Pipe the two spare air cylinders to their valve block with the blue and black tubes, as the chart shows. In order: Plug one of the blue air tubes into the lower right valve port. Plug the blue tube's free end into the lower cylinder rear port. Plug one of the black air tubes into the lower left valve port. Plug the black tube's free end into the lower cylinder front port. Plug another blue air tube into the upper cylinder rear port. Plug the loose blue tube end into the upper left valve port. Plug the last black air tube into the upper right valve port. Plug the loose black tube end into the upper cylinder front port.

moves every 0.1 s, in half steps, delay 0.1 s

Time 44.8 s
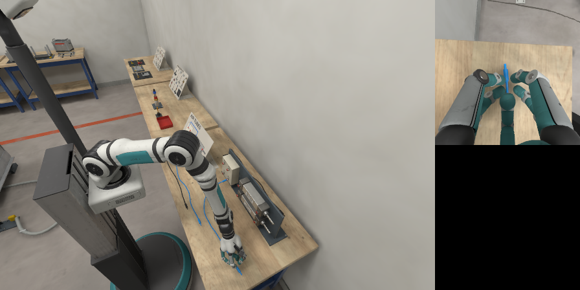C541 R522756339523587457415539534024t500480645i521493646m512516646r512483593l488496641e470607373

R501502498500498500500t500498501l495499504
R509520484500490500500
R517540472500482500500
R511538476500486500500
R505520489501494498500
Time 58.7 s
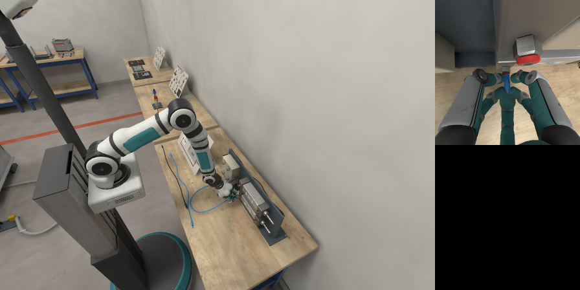C541 R524750424555584505458532415021t500478646i521493647m504511642r512483593l489500642e465599413

R495498494
R493498494
hold
Rl514507489
R497496497t500502500m489489490
Rt500503500
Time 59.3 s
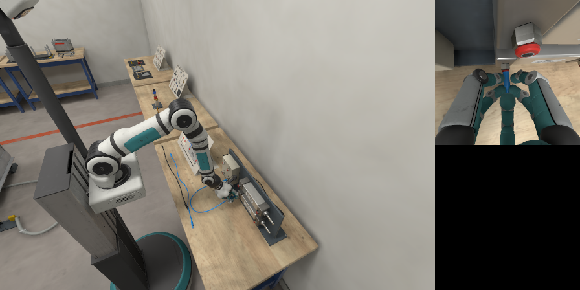C541 R523750423555583505459533415019t500478647i521493647m506507642r512483593l491496642e465599413

Rt500504499m501502498l498500498
Rt500505498m505507500l492498500
Rt500505497
Rt500504497m505507500l492497500
Rt500502498m505507500l492497500
Rt500499499
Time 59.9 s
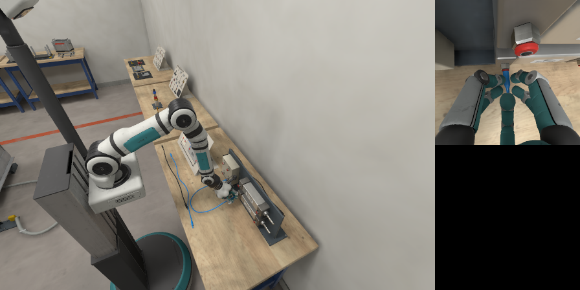C541 R523750423555583505459533415022t500481645i521493647m511513641r512483593l484494641e465599413

Rt500497500
Rt500495502
hold
Rt500498502m499499502l501500502
Rt500500501m497497502l503502502
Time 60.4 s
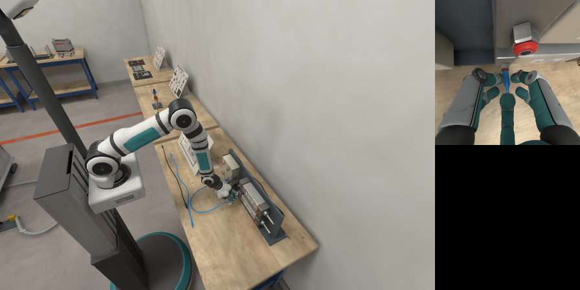C541 R523750423555583505458533415029t500477646i521493647m514518641r512483593l478492641e465599413

Rt500501500m496496501l505502501
Rm498498502l503502502
R498494499t500501500m499500502l501501502
R491470503m501501503l499500503
R478444510499498502500
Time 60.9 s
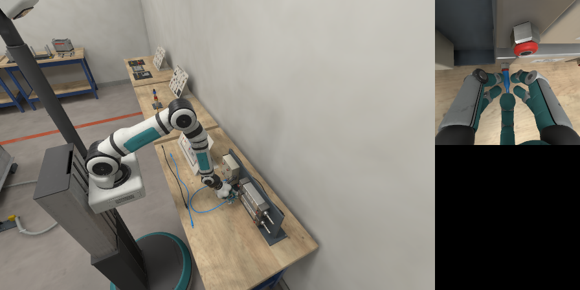C541 R523750423555583505458533415026t500477646i521493647m512516645r512483593l481494645e465598413

R451436517496496507500m500500501l500500501
R425446520492494512500
R406472520490490518500
R396496519491486522500
R392510520491484524500
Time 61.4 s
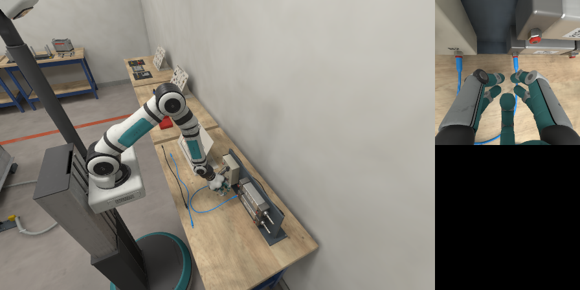C541 R508737428548587504460526412027t500478647i521493647m512516646r512483593l481494646e455583416

R394514521491482524500
R396514528491478524500
R400512535492476527500
R410510544495472526500
R423508555497470524500
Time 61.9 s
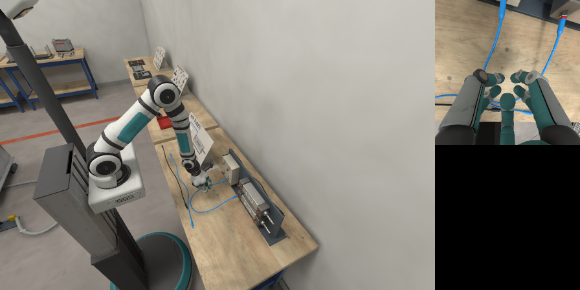C541 R479741435527596502473510404026t500478647i521493647m512516646r512483593l481494646e447580425

R436504562500468523500
R446502571504468522500
R452500578504468520500
R455498581504466520500
R457494583506466521500
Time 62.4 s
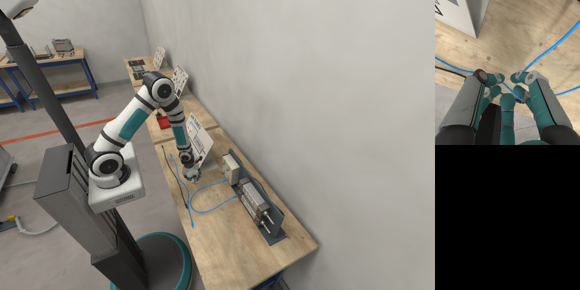C541 R460743455505600507503507400026t500478647i521493647m512516646r512483593l481494646e440581436

R457494588507466519500
R453496588509466517500
R449496589511466518500
R444498590511468518500
R442502591513470519500
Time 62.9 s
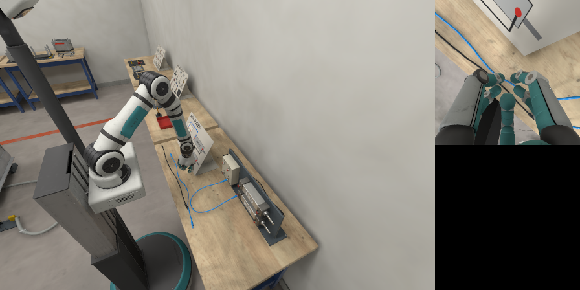C541 R448742476487599511529515406026t500478647i521493647m512516646r512483593l481494646e435584444

R438506590516474515500
R438508588519476512500
R438508588520478510500
R440508591521480506500
R440508591523480500500
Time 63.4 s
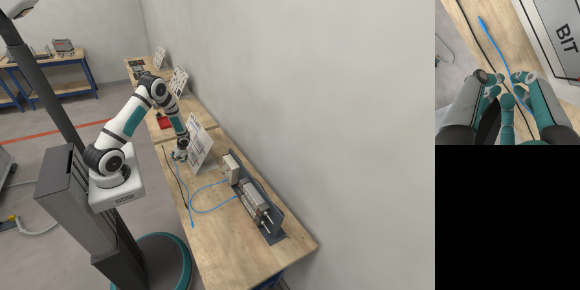C541 R431744500472594519549531418026t500478647i521493647m512516646r512483593l481494646e428591455

R442508591524480497500
R440506591523480492500
R438506590522480488500
R436504590523480486500
R433504585521480485500
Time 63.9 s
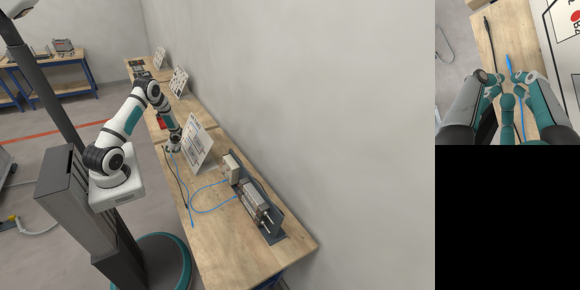C541 R414746525471590531564543436026t500478647i521493647m512516646r512483593l481494646e417597464

R428506581522480483500
R427512577520482483500
R433520564515484484500
R444528550512486487500
R459536532509492490500
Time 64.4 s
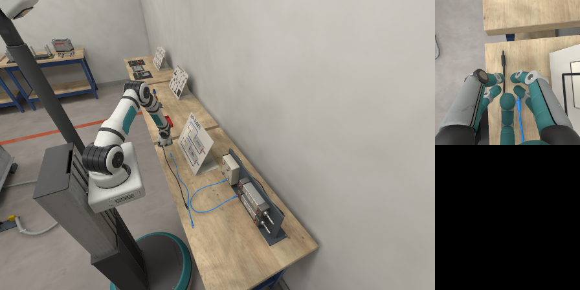C541 R395750546477588541580541456026t500478647i521493647m512516646r512483593l481494646e402605472

R476538518506496495500
R489522507
R498506501502500499500
hold
hold
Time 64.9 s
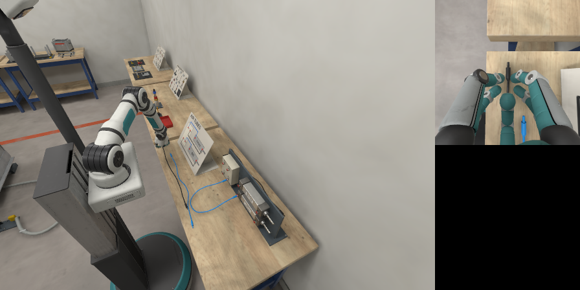C541 R389757552479588544584539462026t500478647i521493647m512516646r512483593l481494646e397613475

R493516517500492500500
R485530535500484500500
R488530528
R495516511
R498510499
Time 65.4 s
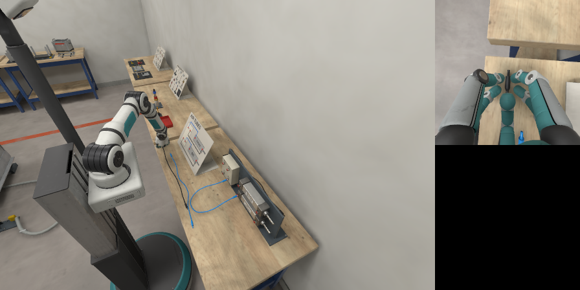C541 R387763557476588542586539467026t500478647i521493647m512516646r512483593l481494646e397621477

R499510498
R499512498
R499512498
R499508498
Rm500501501l499501501
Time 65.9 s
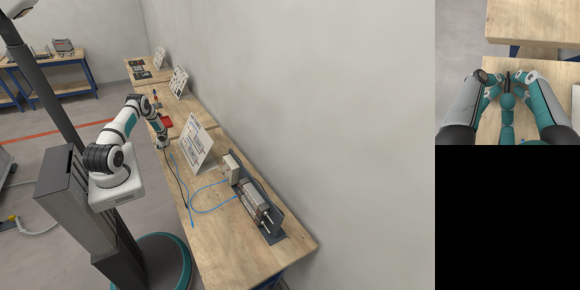C541 R387765558476587542586539467026t500478647i521493647m512515646r512483593l482493646e397624477

Rm500503502l497502502
Rm500504503l496503503
Rt500506500i494502500m493494500l507505500
Rm489487490l516507490
Rm490488490l515506490
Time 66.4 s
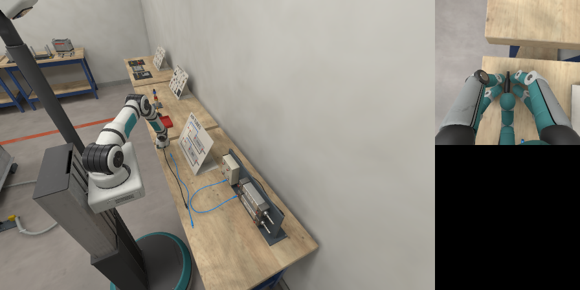C541 R387765558476587542586539467021t500481647i519494647m510512647r512483593l485494647e397624477

Rm495495494l507504494
Ri498500499m495497497l504505497
Rt500501500i497500498
Ri495500497l505505497
Ri495500497m494494495l507505495
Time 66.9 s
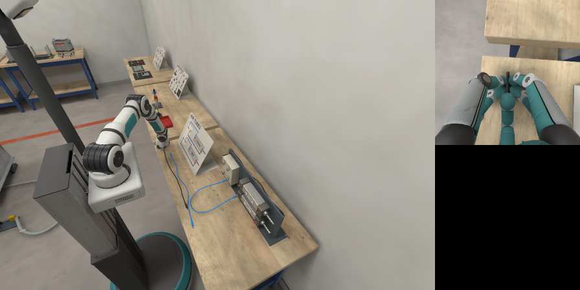C541 R387766558476587542586539467017t500484647i516495647m508510643r512483593l489496643e397625477

R499498496
hold
hold
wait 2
R498498493
hold
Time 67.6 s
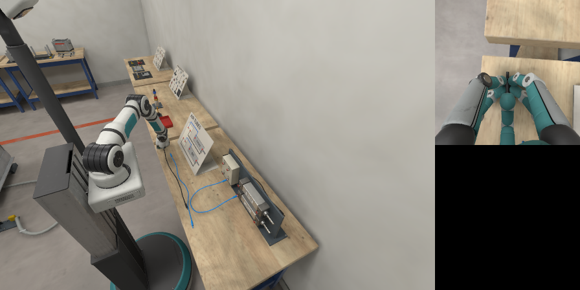C541 R387766557476588542586539467017t500484647i515495646m508509643r512483593l489497643e397624477

hold
hold
Rt500500499i501500501m490488489l515504489
Rt500501498i501501502
Rt500502498l514505490
Rt500503498m490490491l512507491
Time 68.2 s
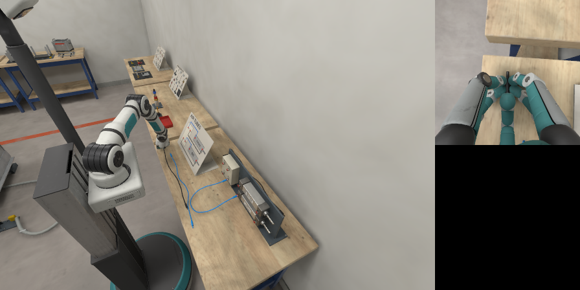C541 R387766557476588542586539467016t500484646i517495647m508508642r512483593l491495642e397624477

Rt500501500i498501500
Rt500500501i497500498
Ri496500497
hold
hold
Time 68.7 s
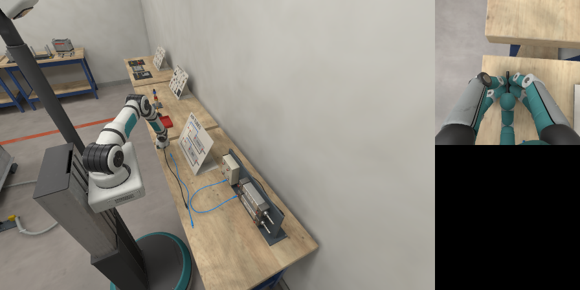C541 R387766557476588542586539467016t500484646i516495647m508507642r512483593l491496642e397624477

R500466494
R501434490
R505408485501500502500
R509402476501500504500
R517396472503502509500
